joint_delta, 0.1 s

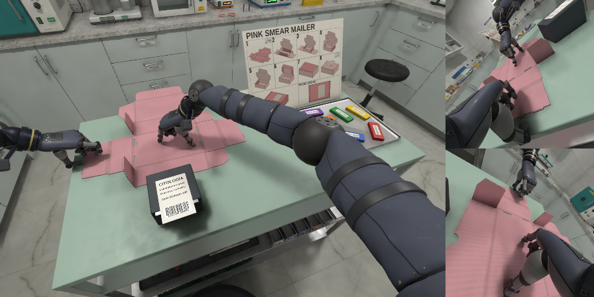R joints 77 -4 -85 50 96 -53 -35, 589 161 882, 1 1 -100, 16 99 1, 72, tips 14 -13 123, 14 104 124, 6 44 68, -10 42 60, -21 41 54. L joints 24 52 -3 73 96 -86 -72, 519 427 873, 10 -19 -98, -45 87 -21, 31, tips 16 -15 107, 16 -78 107, 6 -44 74, -10 -40 66, -22 -39 60. Torso joints 672. Base. Head 0 49. Camera 124 -1 1381, 66 0 -75, 0 -100 0

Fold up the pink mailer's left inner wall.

R486492499476503501479485t502508503i501495501m500500501r500499501l500500501 L510488487500489506507501t500500500i500500500m500499500r501500500l500500500 T499 B500500500 E500499
